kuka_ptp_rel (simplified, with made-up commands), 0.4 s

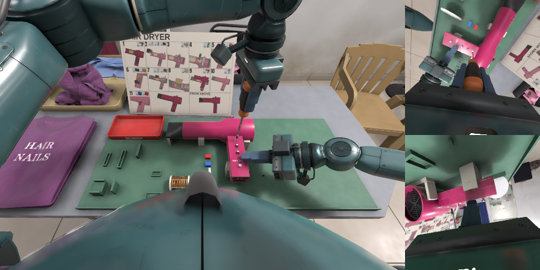R joints 60 74 -95 125 131 -17 -76, 354 -124 93, 24 86 -46, -96 27 0, 0. L joints 102 -5 -90 75 101 -92 1, 423 -107 237, 1 0 -100, 98 19 1, 29. Torso joints 408. Base. Head 0 52. Camera 104 0 510, 62 0 -78, 0 -100 0

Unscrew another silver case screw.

R: PTP_REL {A1 0.14, A2 0.04, A3 -0.07, A4 0.09, A5 -0.14, A6 0.00, A7 0.21}
L: PTP_REL {A1 -1.59, A2 0.37, A3 2.07, A4 0.94, A5 -2.15, A6 -1.49, A7 -49.88}
L: GRIP(0.0)
